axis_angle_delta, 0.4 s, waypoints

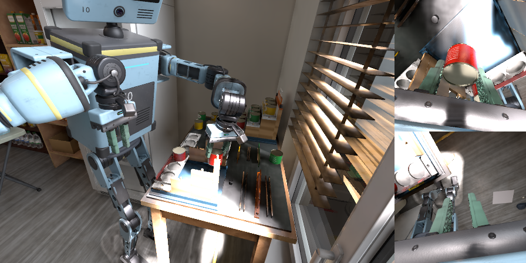R 298 -247 257, 0 0 -100, 1 -100 0, 28. L 481 15 147, -21 3 -98, -62 -78 11, 52. Base. Camera 720 -542 551, -44 77 -46, 86 51 2

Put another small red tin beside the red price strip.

right position: 0.0 0.0 0.0
left position: -9.5 -8.2 -1.4; rotation: 0.16 0.26 0.95 31.1; gripper: 4.3
base: 0.0 0.0 0.0
